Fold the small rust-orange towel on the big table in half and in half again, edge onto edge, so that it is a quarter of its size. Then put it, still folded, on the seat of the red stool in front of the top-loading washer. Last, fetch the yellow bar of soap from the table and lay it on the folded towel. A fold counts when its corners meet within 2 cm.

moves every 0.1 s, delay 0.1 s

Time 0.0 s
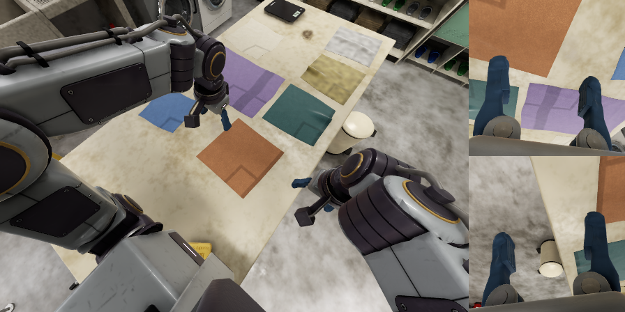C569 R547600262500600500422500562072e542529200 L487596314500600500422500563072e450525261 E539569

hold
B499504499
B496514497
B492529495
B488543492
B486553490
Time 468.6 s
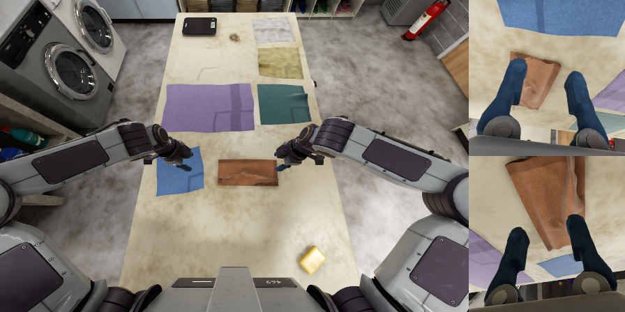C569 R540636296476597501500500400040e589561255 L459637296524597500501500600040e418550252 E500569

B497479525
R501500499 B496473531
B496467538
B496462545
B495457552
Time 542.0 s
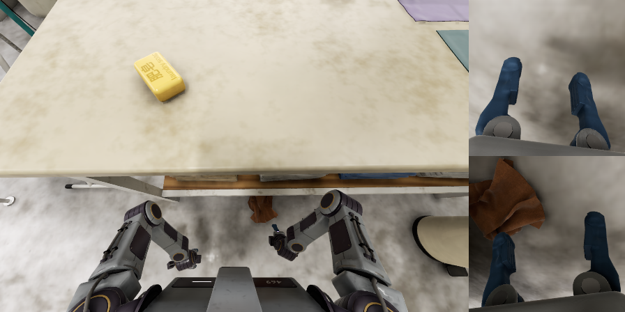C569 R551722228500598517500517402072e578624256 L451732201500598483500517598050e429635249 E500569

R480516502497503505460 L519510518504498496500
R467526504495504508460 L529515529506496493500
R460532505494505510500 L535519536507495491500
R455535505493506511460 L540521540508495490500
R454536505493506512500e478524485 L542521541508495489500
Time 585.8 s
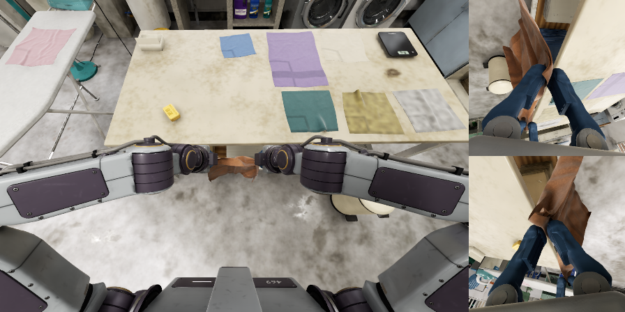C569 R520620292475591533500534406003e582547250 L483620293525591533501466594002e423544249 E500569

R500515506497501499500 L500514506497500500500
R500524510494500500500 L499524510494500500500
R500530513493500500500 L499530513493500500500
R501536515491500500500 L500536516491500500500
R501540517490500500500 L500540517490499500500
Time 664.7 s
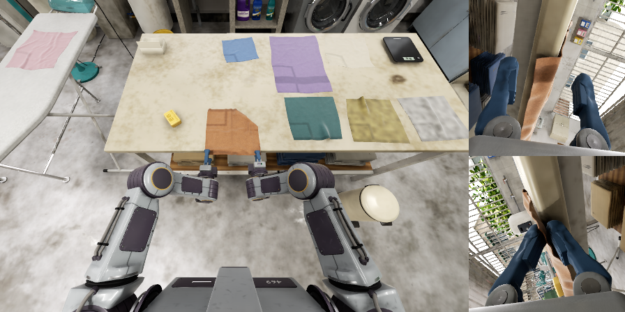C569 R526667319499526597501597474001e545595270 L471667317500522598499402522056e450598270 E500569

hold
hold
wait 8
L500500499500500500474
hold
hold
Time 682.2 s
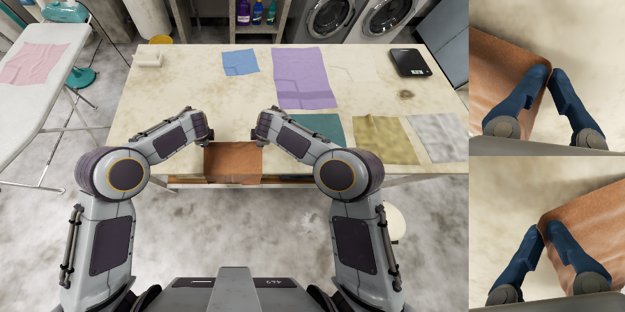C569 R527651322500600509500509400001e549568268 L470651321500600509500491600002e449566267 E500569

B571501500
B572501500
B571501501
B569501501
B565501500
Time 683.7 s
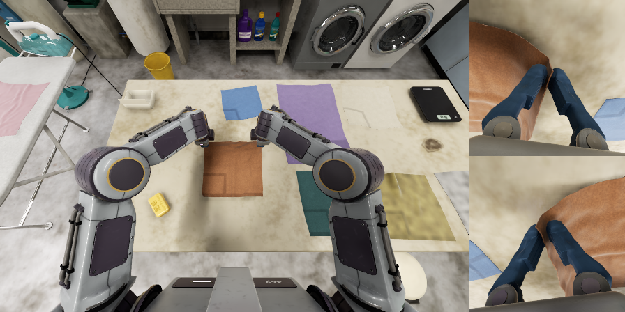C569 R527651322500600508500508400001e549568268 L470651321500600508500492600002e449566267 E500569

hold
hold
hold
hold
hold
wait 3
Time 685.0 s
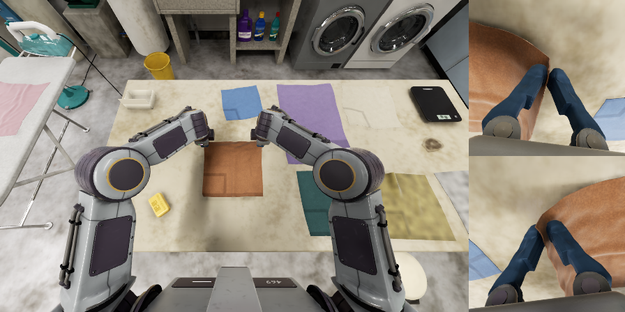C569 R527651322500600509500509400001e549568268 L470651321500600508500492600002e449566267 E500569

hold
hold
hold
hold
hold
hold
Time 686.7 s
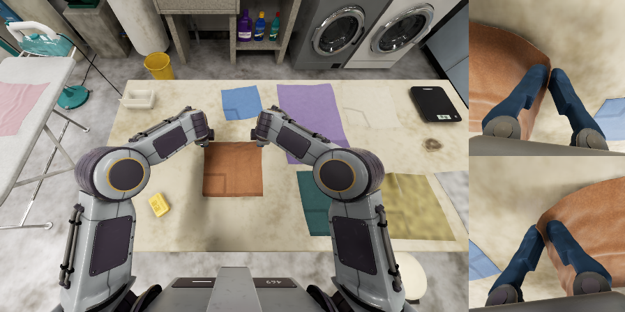C569 R527651322500600509500509400001e549568268 L470651321500600508500492600002e449566267 E500569

hold
hold
hold
hold
hold
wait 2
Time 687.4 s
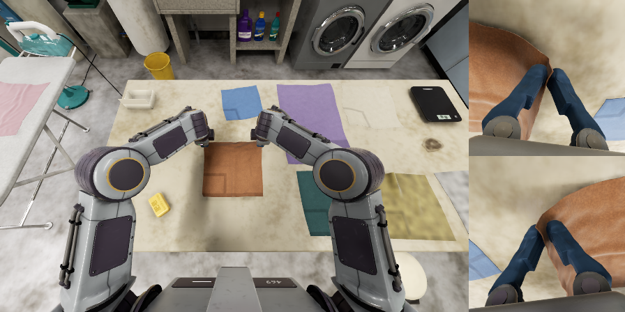C569 R527651322500600509500509400001e549568268 L470651321500600508500492600002e449566267 E500569

hold
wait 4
R500495496501500500500 L500495496501500500500
R500490491502500500500 L500490492502500500500
R500484486503500500500 L500484486503500500500
R500481482504500500500 L500481482504500500500
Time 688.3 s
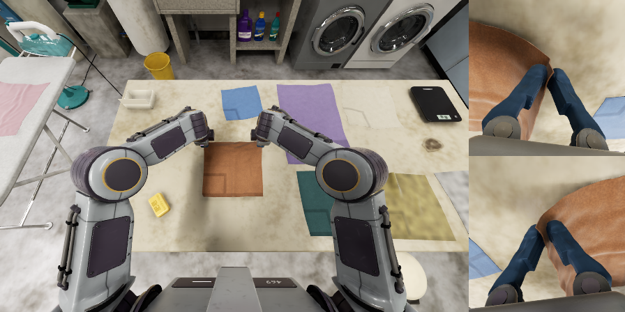C569 R527648319500599511500511401001e552565266 L470648319500599511500489599002e447563266 E500569

R500479479505500500500 L500479479505500500500
R500480476506501500500 L500479477506500500500
R500481474508501500500 L500481475507500500500
R500482473509500500500 L500482473509500500500
R500484474509500500500 L500484474509500500500
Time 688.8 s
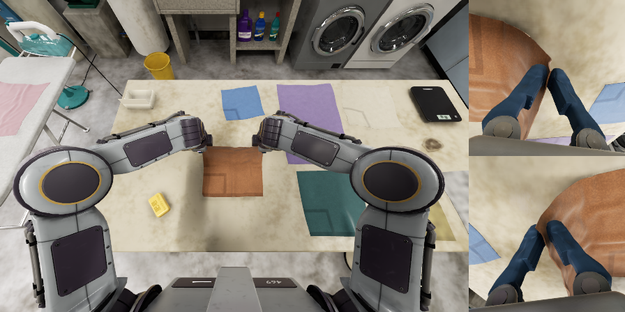C569 R527641311500598519500519402001e559553261 L470641311500598519500481598002e440552260 E500569

R500486476508500500500 L500486476509500500500
R501488480507500500500 L500488479507500500500
R500490483506500500500 L500490483506501500500
R500493489 L500494489
hold
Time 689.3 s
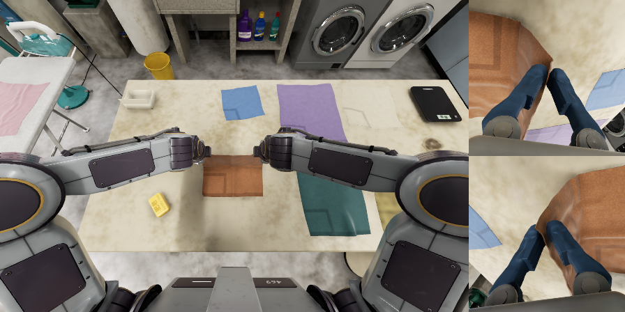C569 R527635302500595530500530405001e564547256 L470635302500595530500470595002e436545254 E500569

hold
hold
hold
hold
R500500501 L500500501 B499500500
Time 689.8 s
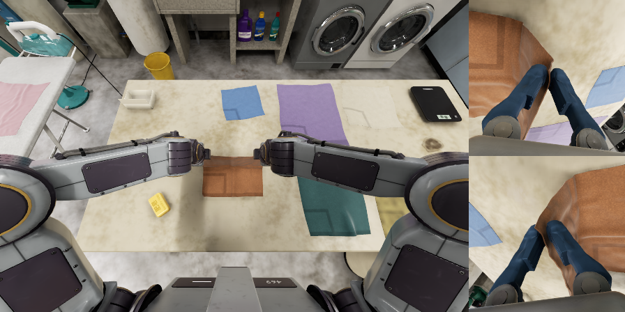C569 R527635301500595531500531405001e564547256 L470635301500595531501469595002e436545254 E500569

R500500503 L500500503 B497500500
R500500505 L500500504 B495500500
R500500507 L500500506 B494500500
R500500509 L500500509 B492500500
R500500511 L500500512 B490500500
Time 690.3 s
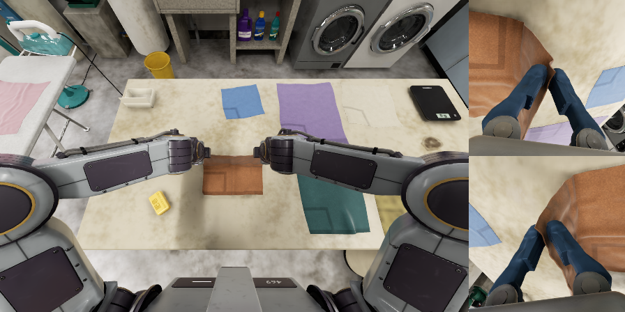C569 R526635303500595531500531405001e563547256 L470635303500595531501469595002e436545255 E500569

R500500513 L500500513 B488500500
R501500515 L500500515 B487500500
R501500517e498508506 L500500517 B486500500
R500500518 L500500519 B485500500
R500500519 L500500519 B484500500
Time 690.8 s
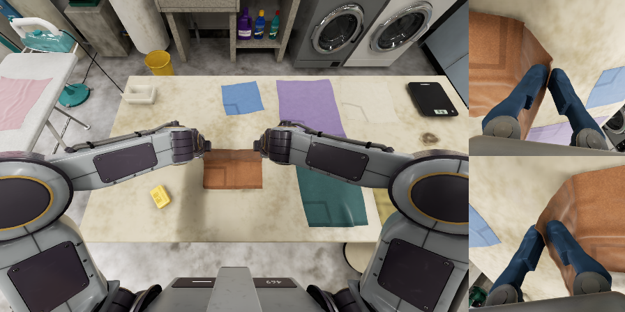C569 R527635310500595530500530405001e562550259 L470635311500595530501470595002e438547258 E500569

R500500520 L500500520 B484500501
R500500521 L500499520 B483500501
R500500521 L500500521 B483500500
R500500520 L500500520 B483500500
R500500520 L500500520 B484500500
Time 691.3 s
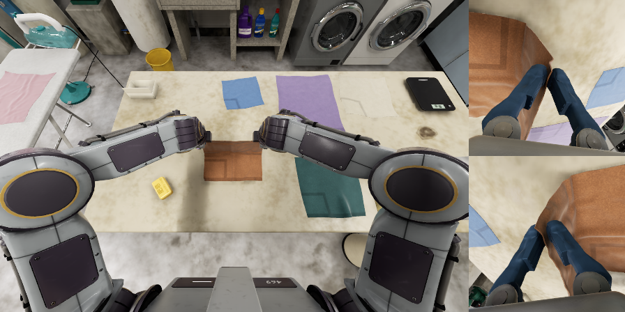C569 R527635318500595530500530405001e558553261 L470635318500595530501470595002e442550259 E500569

R500499520 L500500520 B484500500
R500500519 L500499519 B485500500
R500500517 L500500517 B486500500
R500500516 L500500516 B488500500
R500500515 L500500515 B489500500
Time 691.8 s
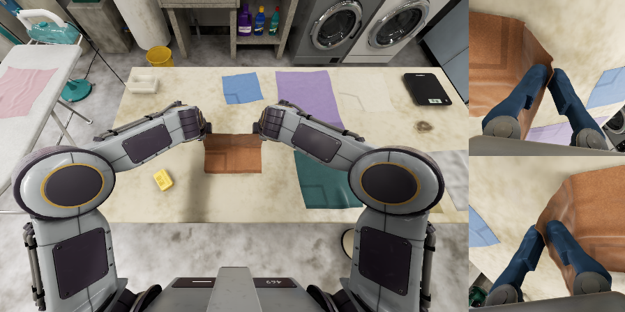C569 R527635326500595530500530405001e555556263 L470635326500595530501470595002e445554262 E500569

R500500513 L500500513 B491500500
R500500510 L500499510 B492500500
R500500508 L500500508 B494500500
R500499506 L500500505 B496500500
hold
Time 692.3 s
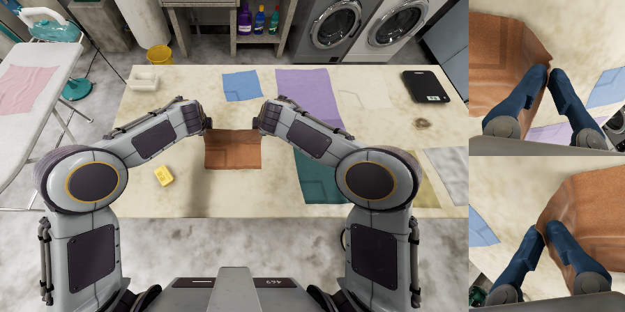C569 R527635330500595531500531405001e552559264 L470635330500595531501469595002e447556263 E500569

hold
hold
hold
hold
hold
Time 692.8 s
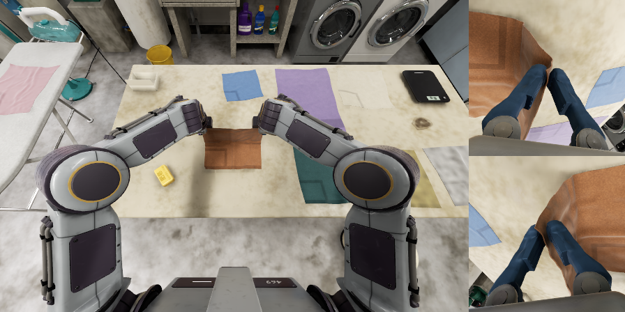C569 R527635330500595531500531405001e552559264 L470635330500595531501469595002e447557263 E500569

hold
hold
hold
hold
hold
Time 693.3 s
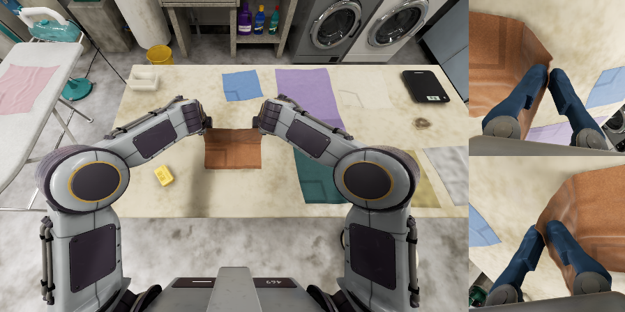C569 R527635330500595531500531405001e552559264 L470635330500595531501469595002e447557263 E500569

hold
hold
hold
hold
hold
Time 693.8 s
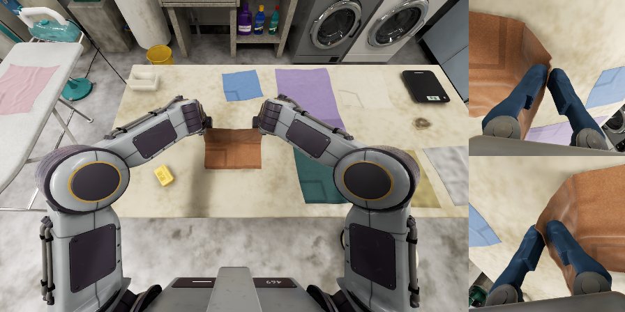C569 R527635330500595531500531405001e552559264 L470635330500595531501469595002e447557263 E500569

hold
hold
hold
hold
hold
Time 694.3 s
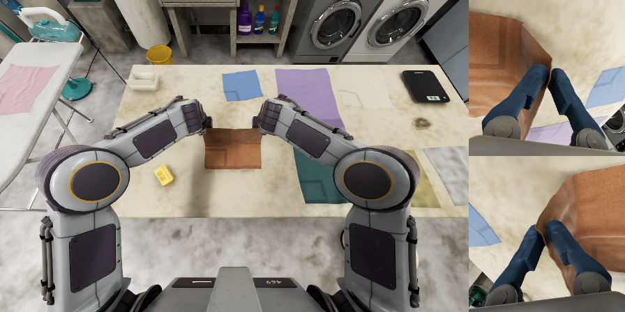C569 R527635330500595531500531405001e552559264 L470635330500595531501469595002e447557263 E500569

hold
hold
hold
hold
hold
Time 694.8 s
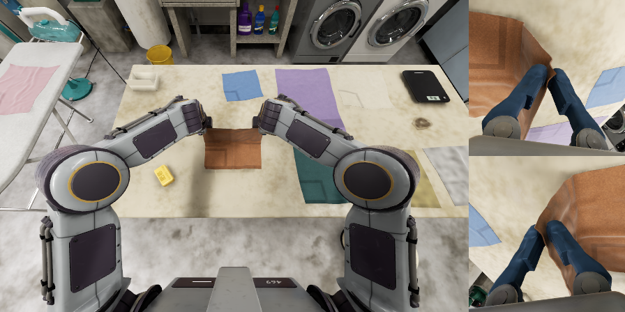C569 R527635330500595531500531405001e552559264 L470635330500595531501469595002e447557263 E500569

hold
hold
hold
hold
hold
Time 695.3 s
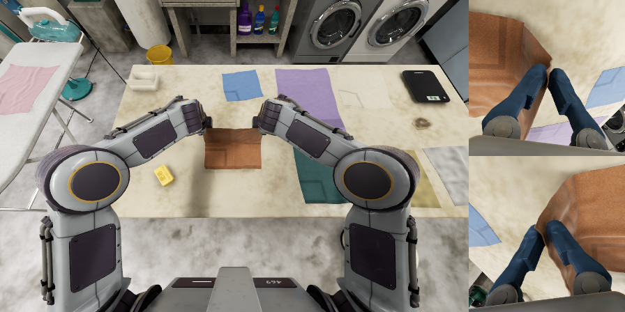C569 R527635330500595531500531405001e552559264 L470635330500595531501469595002e447557263 E500569

hold
hold
hold
hold
hold
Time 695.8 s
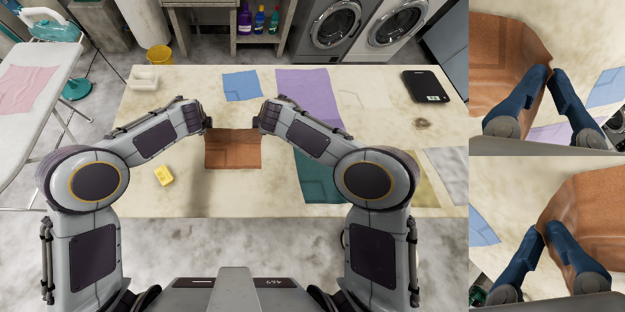C569 R527635330500595531500531405001e552559264 L470635330500595531501469595002e447557263 E500569

hold
hold
hold
hold
hold
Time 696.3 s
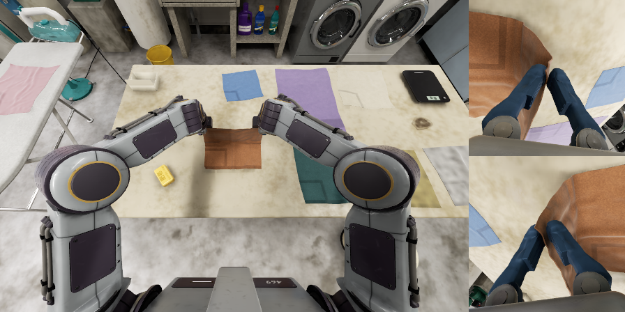C569 R527635330500595531500531405001e552559264 L470635330500595531501469595002e447557263 E500569

hold
hold
R500500499 L500501499
R500503495503500500500 L500503495503500500500
R500506490506500500500 L500506490506500500500
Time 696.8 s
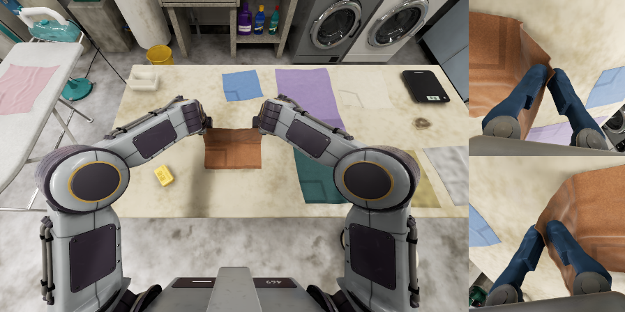C569 R527635330500595531500531405001e552558264 L470635330500595531501469595002e447556263 E500569

R501509483509500500500 L500509483509500500500
R500512478511500500500 L501512478511500500500
R500514475513500500500 L500513475513500500500
R500515474514500500500 L500515474514500500500
R500517473514500500500 L500517474513500500500
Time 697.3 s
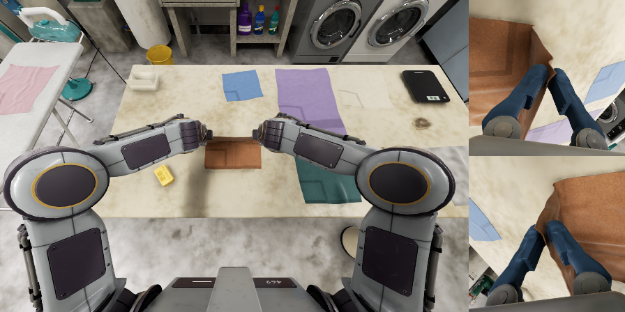C569 R527641320500588548500548412001e559555262 L470640320500588548500452588002e442552261 E500569

R500519474513500500500 L501519475512500500500
R500521476512500500500 L501521476512500500500
R500522477511500500500 L500522477511500500500
R500520479510500500500 L500520478510500500500
R500518480509500500500e494512507 L500518480509500500500
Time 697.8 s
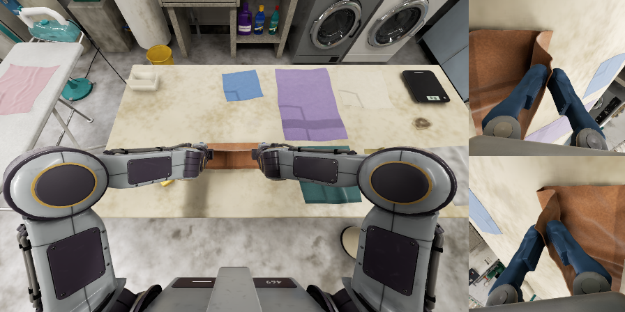C569 R527648311500580560500560420001e558556263 L471648312500580560500440580002e443554262 E500569

R500515484508500500500e493512506 L500516484508500500500
R500513487506500500500 L500513487507500500500
R500509492
L500504496
hold
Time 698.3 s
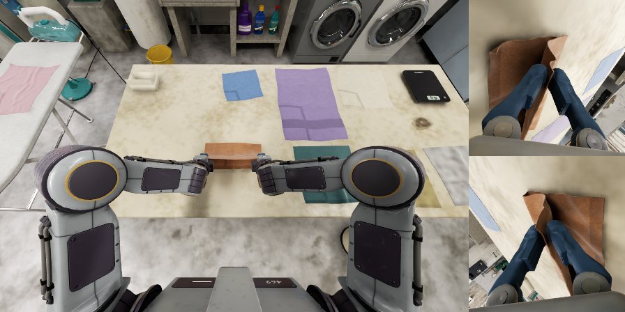C569 R527653306500575566500566425001e555560265 L470652307500574567500433574002e446557263 E500569

R500500500
hold
hold
hold
hold
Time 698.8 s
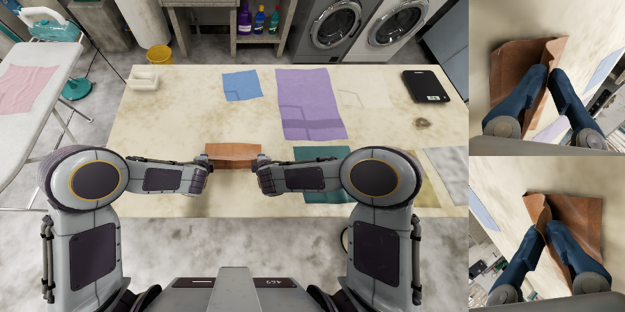C569 R527653306500575566500566425001e555560265 L471653306500574567500433574002e446557264 E500569

hold
hold
hold
hold
hold
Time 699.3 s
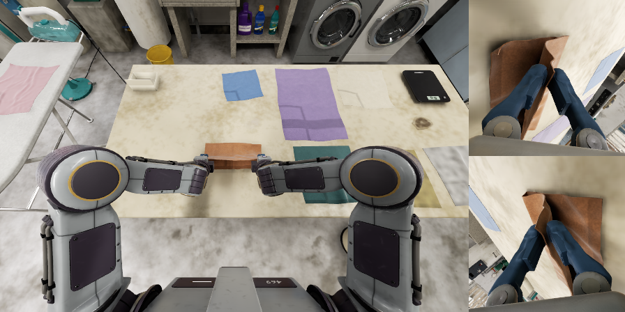C569 R527653306500575566500566425001e555560265 L471653307500574567500433574002e446557264 E500569

hold
R497504497499499500500 L503504497498500500500
R493509494496499500500 L505509494496500500500
R490514492494499500500 L508514492493500500500e502509505
R488517490493500500500 L509516491492500500500
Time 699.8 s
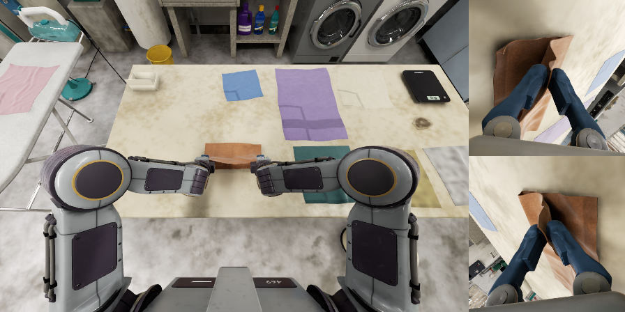C569 R525655305500577564500564423001e554561265 L472655305500577564500436577002e447559264 E500569

R489516491493500500500 L509516491492500500500
R490513492494500500500 L508514492494500500500
R494509494 L505509494496500500500
L503504497
hold
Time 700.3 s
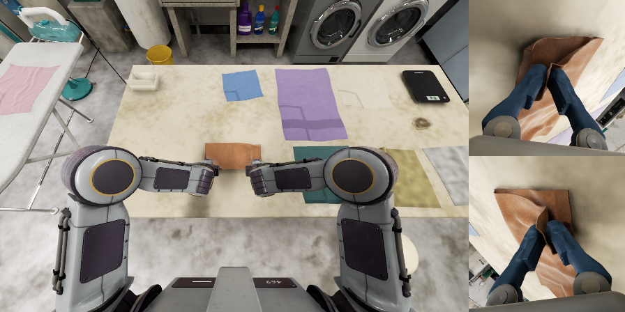C569 R522660302500581558500558419001e551564266 L475660302500582558500442582002e449562266 E500569

hold
hold
hold
R500502500
R500503500
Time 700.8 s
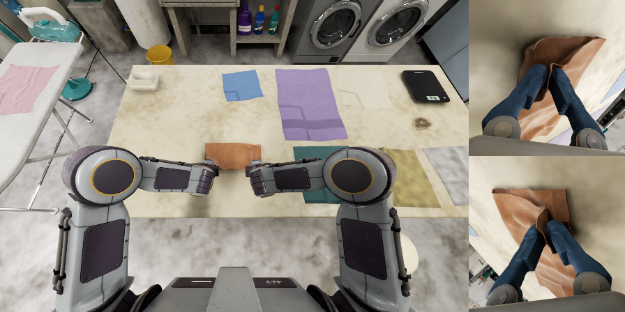C569 R522660302500581558500558419001e551565266 L475660302500582558500442582002e449562266 E500569

R500504500
R500504500
R500505500
R500505500
R500505500
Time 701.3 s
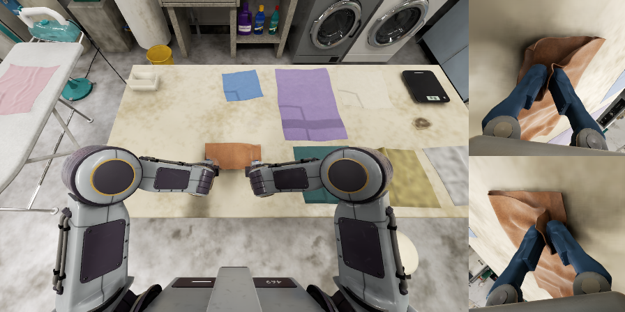C569 R522662302500581558500558419001e551566267 L475660302500582558500442582002e449562266 E500569

R500504500
R500504500
R500504500
R500504500
R500505500
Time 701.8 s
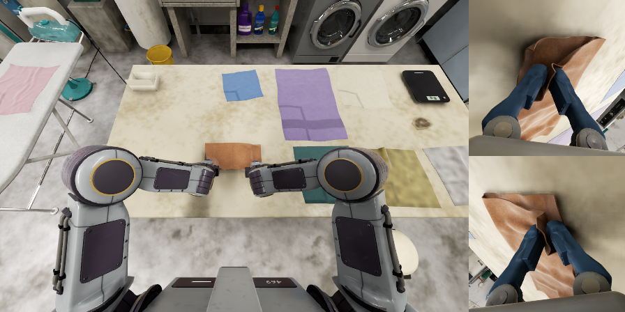C569 R522664302500581558500558419001e550567267 L475660302500582558500442582002e449562266 E500569

R500505500
hold
R500500500
hold
hold
hold
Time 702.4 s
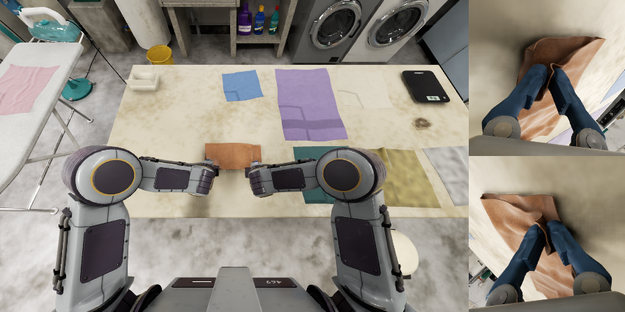C569 R522664302500581558500558419001e550568267 L475660302500582558500442582002e449562266 E500569

hold
hold
hold
L500502500
L500503500
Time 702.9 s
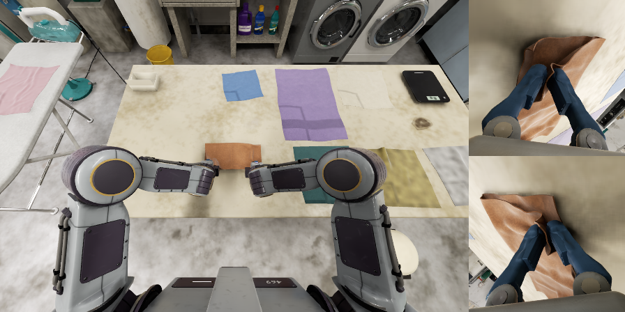C569 R522664302500581558500558419001e550568267 L475660302500582558500442582002e449562266 E500569

L500504500
L500504500
L500505500
L500505500
L500505500
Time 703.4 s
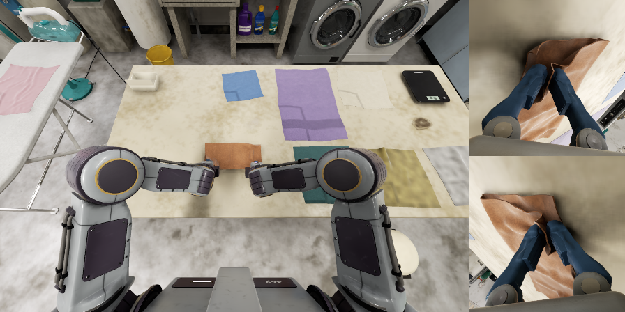C569 R522664302500581558500558419001e550568267 L475662302500582557500443582002e449563266 E500569

L500504500
L500504500
L500504500
L500505500
L500505500
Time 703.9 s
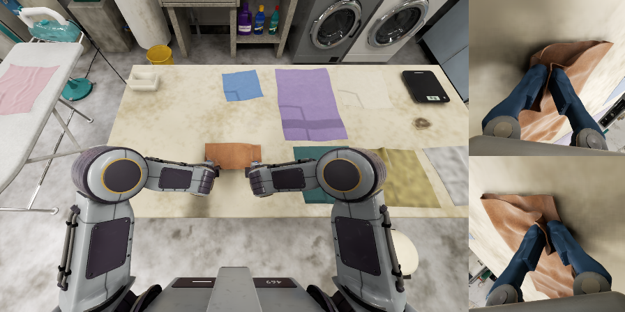C569 R522664302500581558500558419001e550568267 L475664302500582558500442582002e450565267 E500569

L500505499
R500500500 L500500500
hold
hold
hold
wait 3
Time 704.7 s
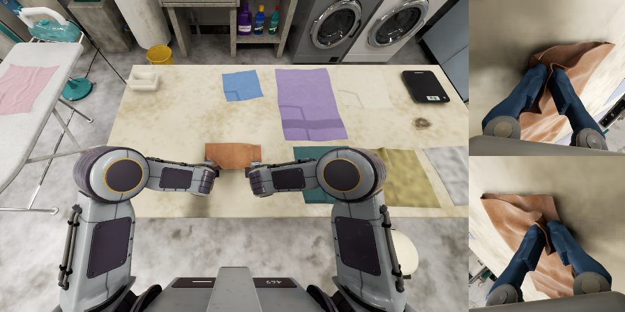C569 R522664302500581558500558419001e550567267 L475664302500582558500442582002e450565267 E500569

hold
hold
hold
hold
hold
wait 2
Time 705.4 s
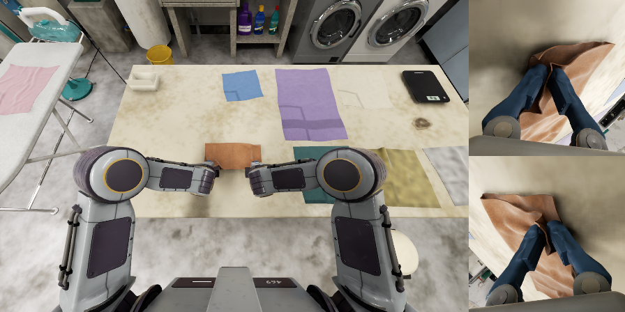C569 R522664302500581558500558419001e550567267 L475664302500582558500442582002e450565267 E500569

hold
hold
hold
hold
hold
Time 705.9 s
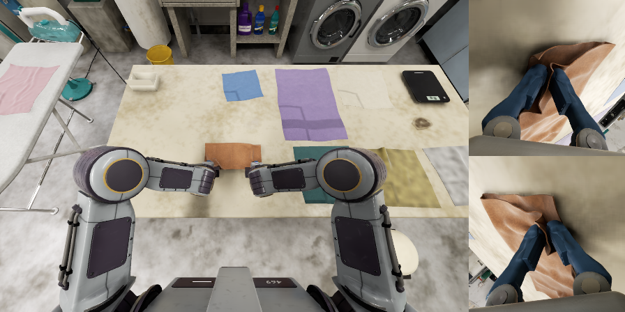C569 R522664302500581558500558419001e550567267 L475664302500582558500442582002e450565267 E500569

hold
hold
hold
hold
hold
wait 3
